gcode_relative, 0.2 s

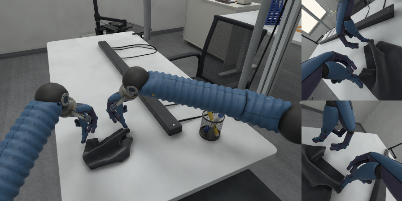R 953 17 49, -5 -2 -100, 94 34 -5, 38, tips 15 15 144, 24 68 142, 6 68 142, -8 31 70. L 941 151 50, -4 3 -100, -77 64 5, 39, tips 15 -14 144, 24 -68 142, 6 -68 142, -9 -31 70. Camera 339 182 589, 74 -36 -57, -44 -90 0

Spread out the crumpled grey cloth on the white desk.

T1 G91 G1 X0.2 Y0.5 Z-2.5 A0.0 B0.0 C0.0 S38.6
T2 G91 G1 X0.0 Y0.7 Z-2.7 A0.0 B0.0 C0.0 S38.4
